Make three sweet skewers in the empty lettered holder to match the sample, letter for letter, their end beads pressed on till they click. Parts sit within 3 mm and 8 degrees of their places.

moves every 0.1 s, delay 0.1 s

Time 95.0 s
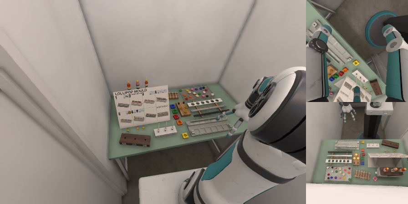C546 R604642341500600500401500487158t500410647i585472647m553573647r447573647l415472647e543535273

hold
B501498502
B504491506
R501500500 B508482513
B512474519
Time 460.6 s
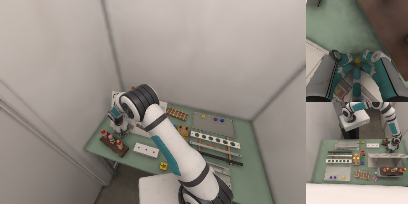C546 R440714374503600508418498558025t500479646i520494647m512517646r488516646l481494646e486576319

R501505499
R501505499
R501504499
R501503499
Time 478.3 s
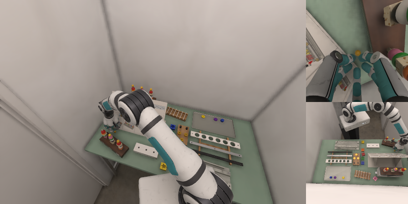C546 R422709379497600501404497527021t500481646i518494647m511515647r489515646l482494647e481584321

R501513497
R501508498
R501505499
hold
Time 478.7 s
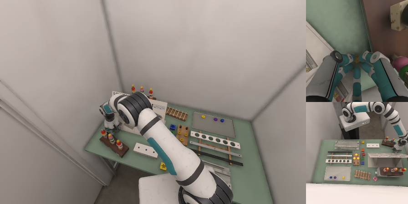C546 R421714379497600501404496527021t500481646i518494647m511515647r489515646l482494647e480587321

R501499499
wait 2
R501500499
hold
R501502499
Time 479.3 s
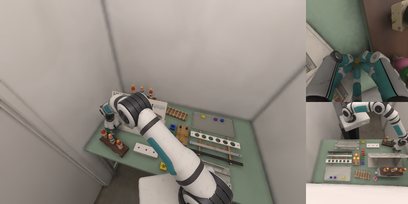C546 R421714378496600501404496527021t500481646i518494647m511515647r489515646l482494647e480587322

R501503499
R501504499
R501503499
R501503499
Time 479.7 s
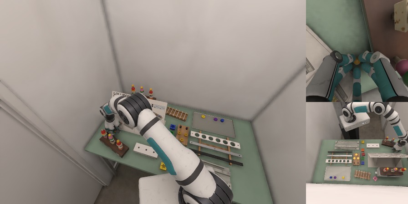C546 R421716378496600501404496527021t500481646i518494647m511515647r489515646l482494647e480588322

R501502499
R502502499
hold
R501500499
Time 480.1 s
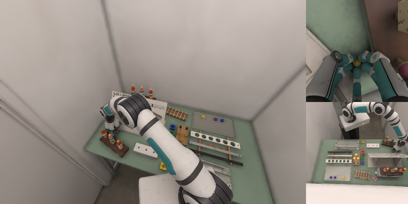C546 R422717378497600501404496527021t500481646i518494647m511515647r489515646l482494647e479589322

hold
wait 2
R501500499
hold
R501500499
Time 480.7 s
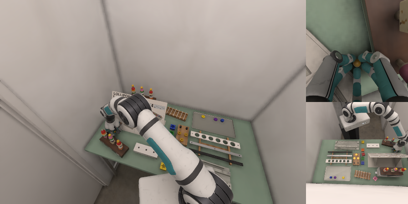C546 R421718378496600501404496527021t500481646i518494647m511515647r489515646l482494647e479589322

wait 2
Rt500501501i498501500m499499500r501499501l502501500
Rt500504501i495502500m497496500r502497501l505502500
Rt500505500r503496500l506502500
Rt500506500i494502500m497496500r504495500l506502500
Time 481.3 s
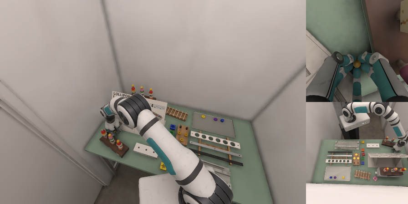C546 R421718378496600501404496527016t500484647i515495647m509513647r490514647l485495647e479589322

Ri499500499m499499499r504495499l501500499
Rt500504498i494502497m497495497r503495497l506502497
Rt500507495i490503493m494491494r506492493l511503493
Rt500508494i487504493m492490493r507490492l513504493
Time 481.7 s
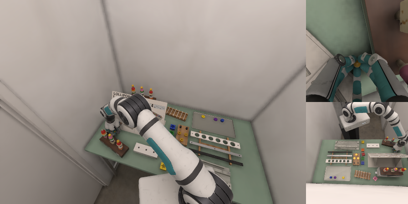C546 R421718378497600501404496527013t500486647i514496647m509512647r491512647l486495647e479589322

Ri488504493l512504493
Rm493491494l511504494
Rt500507496r506491494
hold
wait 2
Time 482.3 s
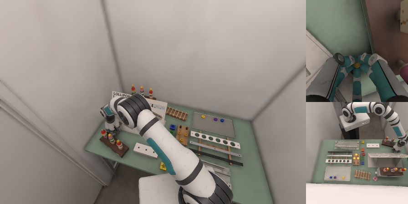C546 R421718378496600501404496527012t500486646i513496647m508512646r491512647l486496647e479589322

R501497500
R502494500
R502490500
R502487499
R501483500
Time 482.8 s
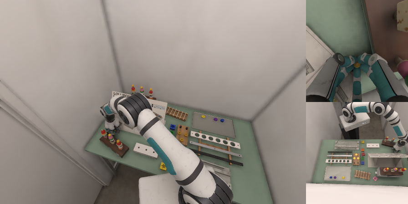C546 R422714379496600501404496527012t500486646i513496647m508512646r491512647l486496647e480587322

R501479500m494490494
R501473501
R502470501
R502466500
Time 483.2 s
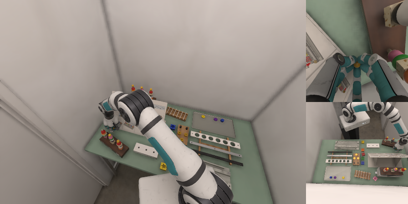C546 R422704379496600501404496527012t500486646i513496647m508512646r491512647l486496647e482581320

R502463499
R501460499
R500459499
R499460497
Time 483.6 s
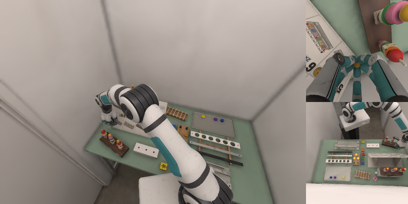C546 R422688379496600501404496527012t500486646i513496647m508512646r491512646l486495647e486572316

R498461493
R493467485
R487474478
R484484474t500507497l511505494
